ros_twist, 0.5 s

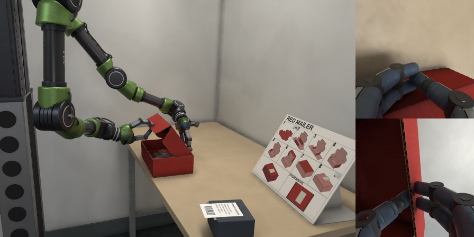R 429 5 194, 96 0 28, -28 0 96, 0, tips 0 -8 145, 12 6 144, -12 6 145. L 615 11 69, 7 -50 -86, -1 -87 50, 0, tips 0 2 144, 12 -3 146, -12 -4 146. Base. Camera 136 -1285 553, 30 92 -24, 95 -30 2

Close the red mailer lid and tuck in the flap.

right_twist: {linear: {x: 0.014, y: 0.000, z: -0.020}, angular: {x: 0.00, y: -0.07, z: 0.00}}
right_gripper: {position: 0.000}
right_thumb: {thumb_x: 0.000, thumb_y: 0.003, thumb_z: -0.003}
right_index: {index_x: 0.000, index_y: 0.000, index_z: 0.002}
right_middle: {middle_x: 0.000, middle_y: 0.000, middle_z: 0.000}
left_twist: {linear: {x: 0.000, y: 0.000, z: 0.000}, angular: {x: 0.00, y: 0.00, z: 0.00}}
left_gripper: {position: 0.000}
left_thumb: {thumb_x: 0.000, thumb_y: 0.000, thumb_z: 0.000}
left_index: {index_x: 0.000, index_y: 0.000, index_z: 0.000}
left_middle: {middle_x: 0.000, middle_y: 0.000, middle_z: 0.000}
cmd_vel: {linear: {x: 0.000, y: 0.000}, angular: {z: 0.000}}
